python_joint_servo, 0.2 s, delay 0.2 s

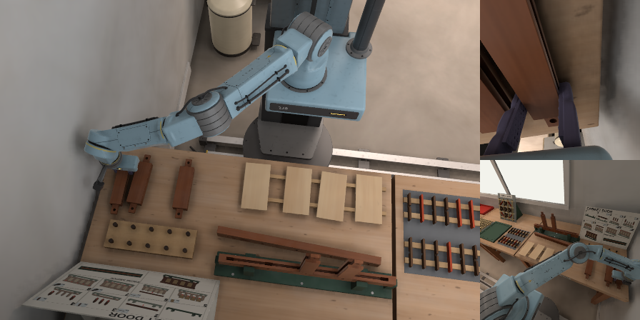R joints 32 81 -58 57 40 78 75, 462 -551 17, -1 -5 -100, 3 -100 5, 35. Torso joints 592. Base. Camera 940 -58 1287, -40 -8 -91, -14 99 -2
arm.servo_j([0.556, 1.411, -1.012, 1.003, 0.704, 1.369, 1.303])
arm.gripper.move(0.035)
torso.move(0.592)
base.move(0.000, 0.000, 0.000)

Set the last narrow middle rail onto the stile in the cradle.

arm.servo_j([0.542, 1.379, -1.016, 1.034, 0.687, 1.377, 1.292])
arm.gripper.move(0.027)
